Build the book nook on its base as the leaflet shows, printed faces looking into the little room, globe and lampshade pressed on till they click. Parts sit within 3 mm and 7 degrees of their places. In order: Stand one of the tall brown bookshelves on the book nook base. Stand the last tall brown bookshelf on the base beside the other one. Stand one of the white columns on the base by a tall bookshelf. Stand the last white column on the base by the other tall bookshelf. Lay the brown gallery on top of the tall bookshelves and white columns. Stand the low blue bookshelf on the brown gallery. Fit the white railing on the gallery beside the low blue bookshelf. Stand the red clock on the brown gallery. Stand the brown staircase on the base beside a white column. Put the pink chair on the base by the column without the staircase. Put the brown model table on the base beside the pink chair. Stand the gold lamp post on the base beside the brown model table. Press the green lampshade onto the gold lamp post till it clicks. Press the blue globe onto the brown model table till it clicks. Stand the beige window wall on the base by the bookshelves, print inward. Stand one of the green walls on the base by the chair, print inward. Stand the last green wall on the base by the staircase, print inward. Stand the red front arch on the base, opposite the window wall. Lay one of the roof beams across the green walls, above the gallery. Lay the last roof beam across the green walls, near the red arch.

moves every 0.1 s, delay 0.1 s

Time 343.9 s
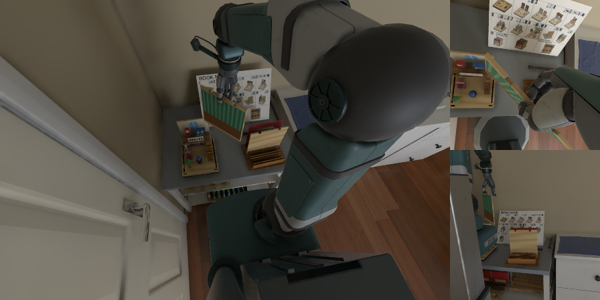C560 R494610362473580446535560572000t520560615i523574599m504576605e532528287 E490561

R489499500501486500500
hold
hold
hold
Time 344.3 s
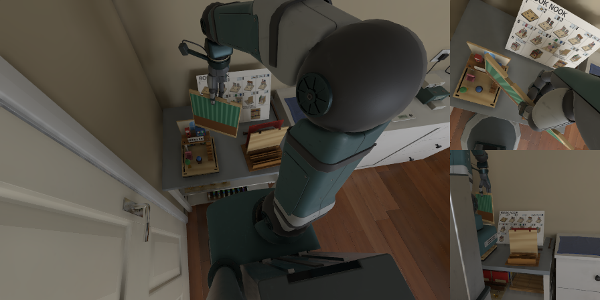C560 R490610361486580442519560578000t520560615i523574599m504576606e531529290 E490561

hold
R491500499500490500500
R483500499500480500500
R480500500500476500500
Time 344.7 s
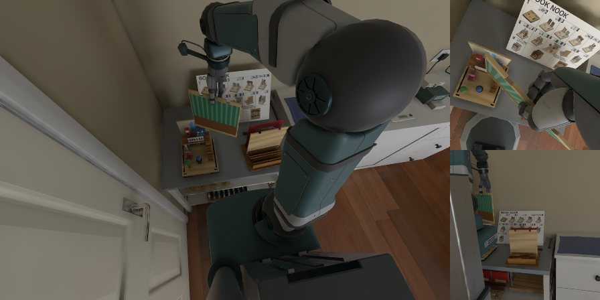C560 R488611361489580441514560579000t520560615i523574599m504576605e530529290 E490561

R480500500500475500500
R480499500501476500500
R480499501501476500500
R480500501500476500500
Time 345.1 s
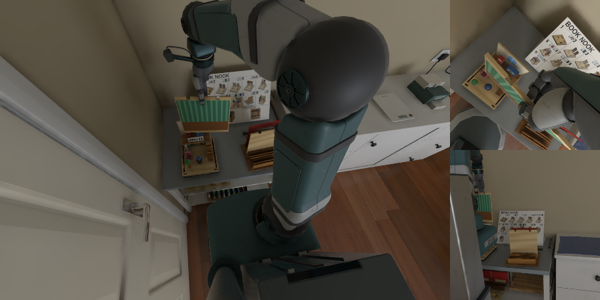C560 R480610361511580442485559579000t520560615i523574599m504576606e526530294 E490561

R480500500500476500500
R480500500500476500500
R480499501501476500500
R479500501501476500500
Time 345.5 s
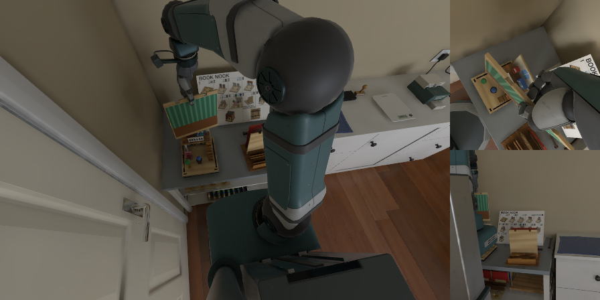C560 R472611361532580450457560568000t520560615i523574599m504576606e521532299 E490561

R479500501500476500500
R479499501500476500500
R480500501500477500500
R479500501501476500500
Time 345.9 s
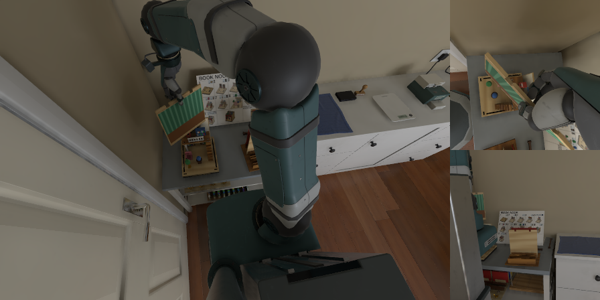C560 R463610363548580465435559548000t520560615i523574599m504576606e515535302 E490561

R478500501501476500500
R478500501500476500500
R478501501500476500500
R478504501501476500500
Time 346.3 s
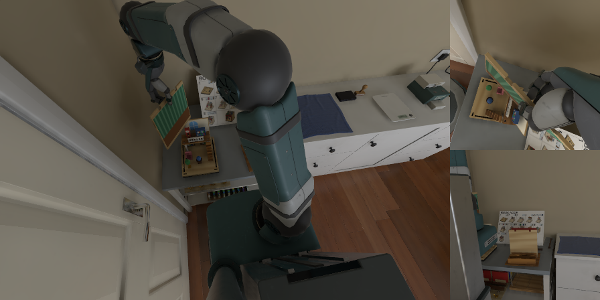C560 R454611364558580485422559521000t520560615i523574599m504576606e508538305 E490561

R478510501501476500500
R478522501500477500500
R479535502500478500500
R485547502501483500500
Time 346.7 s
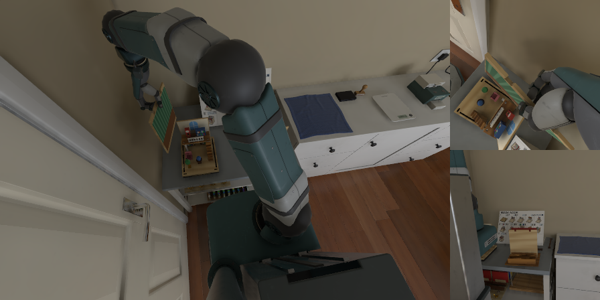C560 R444616365559580507420559492000t520560615i523574599m504576606e501543308 E490561

R491555501501489501500
R497557500
R500558499500499500500
R502557500
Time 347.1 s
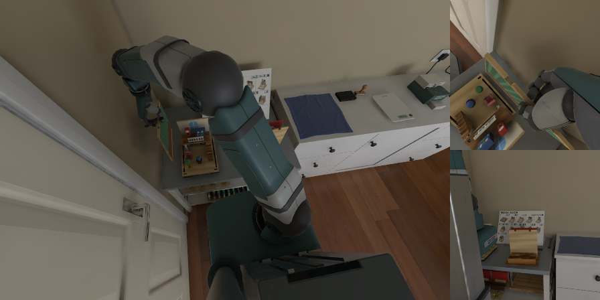C560 R440639366557580518423559478000t520560615i523574599m504576606e494549312 E490561

R503553500
R507542500501501501500
R512531501501502501500
R515520502500502500500
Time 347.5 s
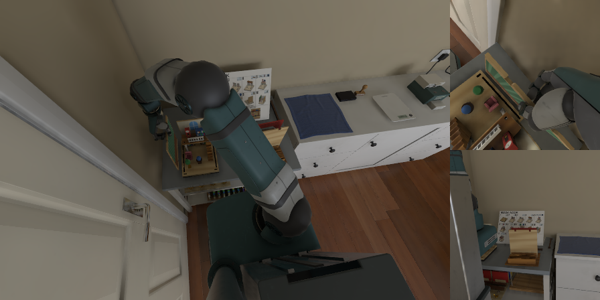C560 R441662366557580518423560478000t520560615i523574599m504576606e490556317 E490561

R514511502500502500500
R508504501
R503500500
hold
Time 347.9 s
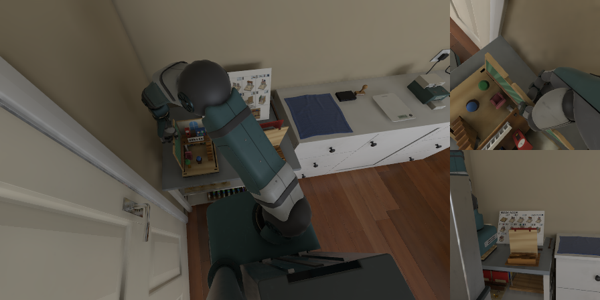C560 R446668367557580516422560480000t520560615i523574599m504576606e490557318 E490561

hold
R500501502
R500502503
hold
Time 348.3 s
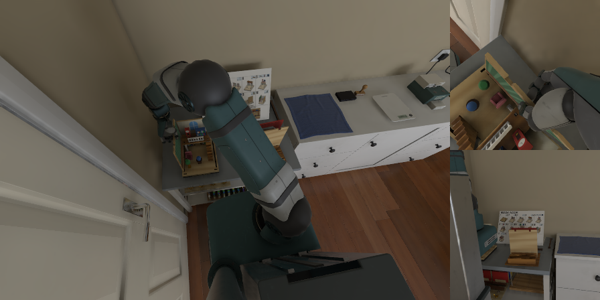C560 R446668367557580516422560480000t520560615i523574599m504576606e490557319 E490561

hold
hold
R500502500
R500504500500499500500
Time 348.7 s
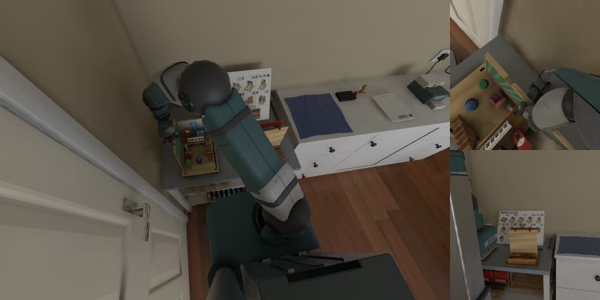C560 R446669368557580516422559480000t520560615i523574599m504576606e490557319 E490561

R500504500
R500504500
R500504500
R500504500
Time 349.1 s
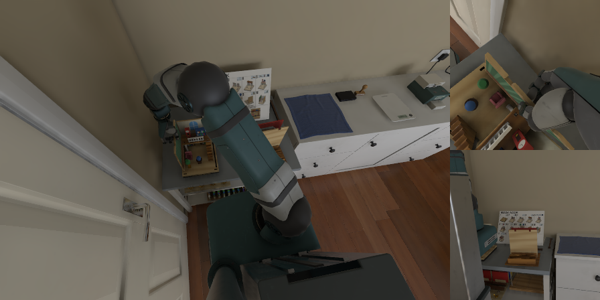C560 R446671368557580517422560480000t520560615i523574599m504576606e490558320 E490561

hold
R500500500
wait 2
R500501499
R501503499
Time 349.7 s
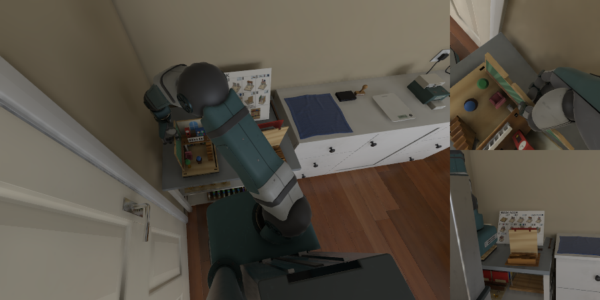C560 R446672368557580517422560480000t520560615i523574599m504576606e489559320 E490561

R501504498
R501503497
hold
hold
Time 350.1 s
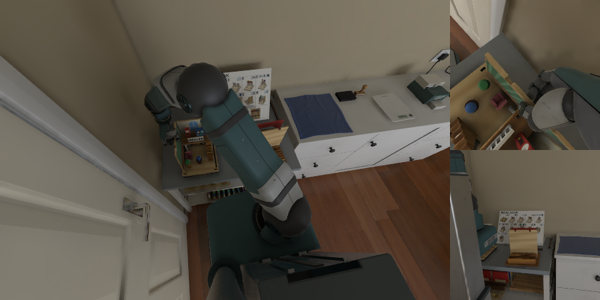C560 R447673367557580517422559480000t520560615i523574599m504576605e489559320 E490561

Rt497490506i500499500m500499500
Rt498487507m500499500
Rt498487506i500501500m500501500
Rt498487505i500501500m500501500
R500500500t498490503
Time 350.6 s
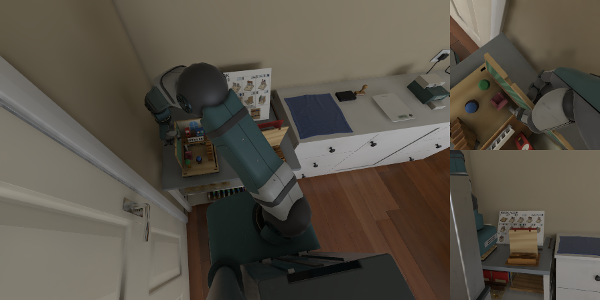C560 R447673367557580517422560480009t518549621i523573599m504575605e489559320 E490561

Rt498491502
Rt498493501
Rt499493501
hold
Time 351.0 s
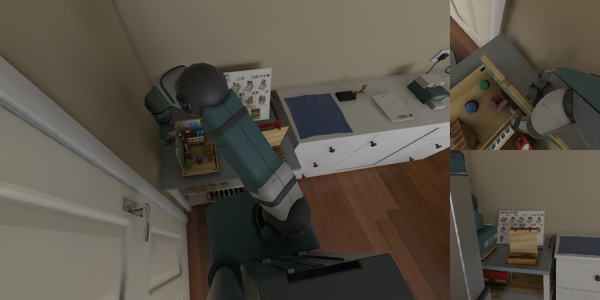C560 R447673367557580517422560480021t516538624i523574599m504576605e489559320 E490561

hold
Rt500499500
hold
R500500500
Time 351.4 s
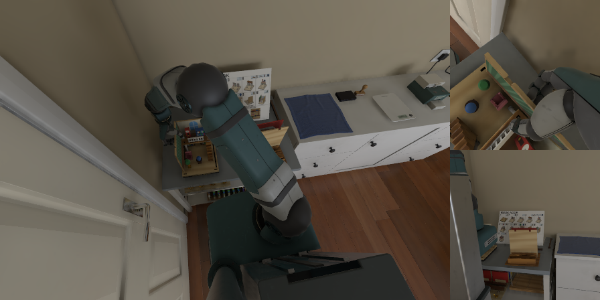C560 R447673367557580517422560480026t515534624i523574599m504576605e489559320 E490561

R498500500
R497500500500499500500
hold
R500499499
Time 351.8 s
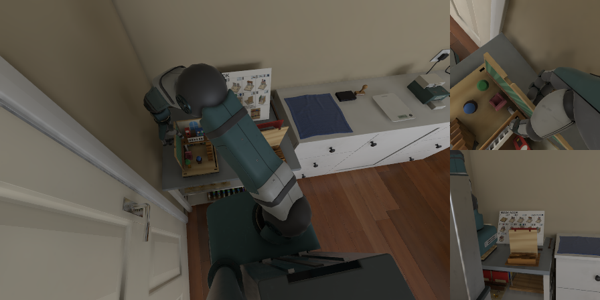C560 R446673367557580517422560479026t515534624i523574599m504576605e489559320 E490561

R500495499
R500491500
R500489500
R500487500
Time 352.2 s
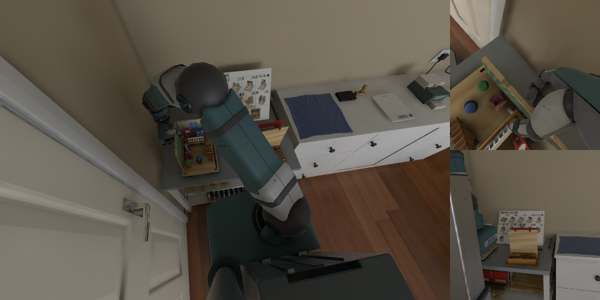C560 R446671367557580517422560479026t515534624i523574599m504576605e489558319 E490561

R500484500
R500485500
R500492500
R501498500
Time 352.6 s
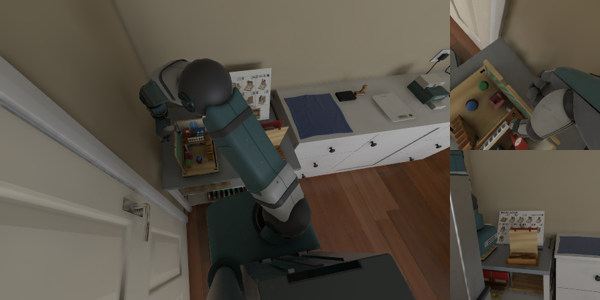C560 R446665367557580517422559479026t515534624i523574599m504576605e491556318 E490561

hold
hold
R506493500500507500500
R513487500500515500500
R520488500500522500500
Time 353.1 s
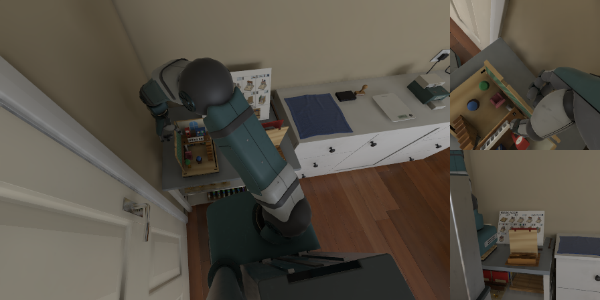C560 R447663367558580515422560482026t515534624i523574599m504576605e492554317 E490561

R524493500500528500500
R525497501500531500500
R525499501499531500500
R525499500499530500500
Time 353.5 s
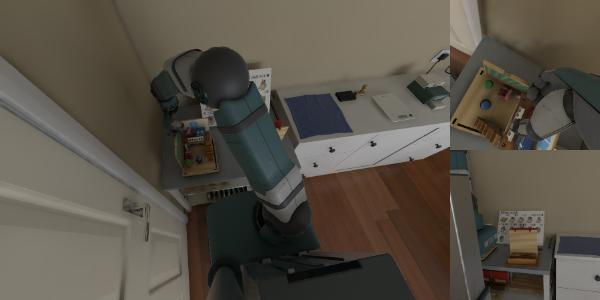C560 R456660366558581491421559514026t515534624i523574599m504576605e498550317 E490561

R525499500500530500500
R524500501500530500500
R524500501500531500500
R524500501500530500500
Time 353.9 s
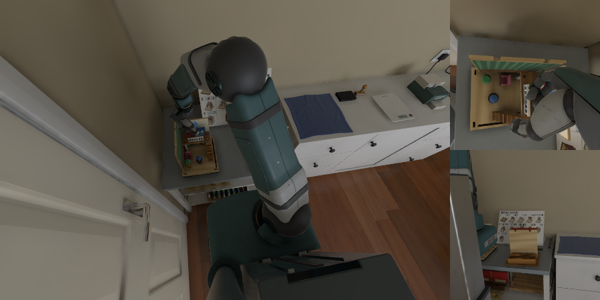C560 R467660365548581465435559548026t515534624i523574599m504576605e505546317 E490561

R523500501500530500500
R523500501500530500500
R523500501499530500500
R523500502499531500500
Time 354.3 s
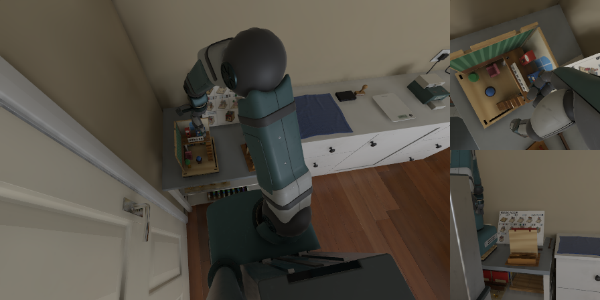C560 R476660365527581447464559572026t515534624i523574599m504576605e512543316 E490561

R523499503500531500500
R523500502500530500500
R522500502500530500500
R522500503500530500500
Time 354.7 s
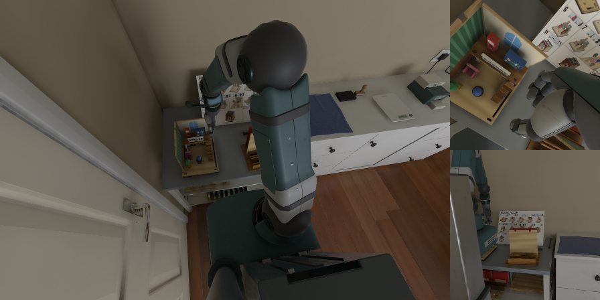C560 R485660366499580441500559580026t515534624i523574599m504576605e518540315 E490561

R523500504500530500500
R523500503500530500500
R523500504500530500500
R523500504500530500500
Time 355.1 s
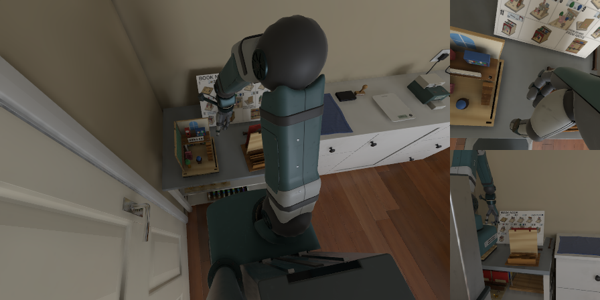C560 R494660367472580447536560572026t515534624i523574599m504576605e523538314 E490561

R523500504499530500500
R524500504500531500500
R524500504500531500500
R524499505500530500500
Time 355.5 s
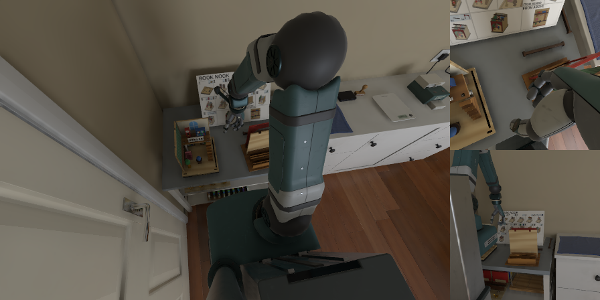C560 R504660370451580465565560547026t515534624i523574599m504576605e528536312 E490561

R524500505500530500500
R524500505500530500500
R525500505500530500500
R526500505499530500500
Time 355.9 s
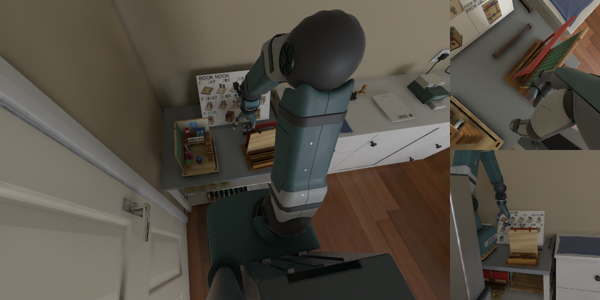C560 R514660373440580491579560513026t515534624i523574599m504576605e532535311 E490561

R526500505499531500500
R526500505500531500500
R526501504500530500500
R526500504500530500500
